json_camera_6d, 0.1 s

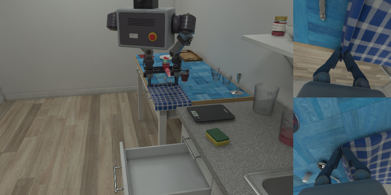R 230 -114 1897, 3 93 37, 15 36 -92, 2. L 22 -100 1867, 2 93 37, 16 36 -92, 3. Base. Camera 1546, -1 -91 -41
{"right": {"position": [0.230, -0.114, 1.897], "rotation": [0.988, -0.078, 0.130, 0.150, 0.361, -0.921], "gripper": 0.002}, "left": {"position": [0.022, -0.100, 1.867], "rotation": [0.987, -0.075, 0.139, 0.157, 0.364, -0.918], "gripper": 0.003}, "base": [0.000, 0.000, 0.000]}

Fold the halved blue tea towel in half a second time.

{"right": {"position": [0.229, -0.155, 1.888], "rotation": [0.988, -0.077, 0.131, 0.151, 0.438, -0.886], "gripper": 0.005}, "left": {"position": [0.021, -0.140, 1.860], "rotation": [0.988, -0.076, 0.138, 0.157, 0.445, -0.881], "gripper": 0.000}, "base": [0.000, 0.000, 0.000]}
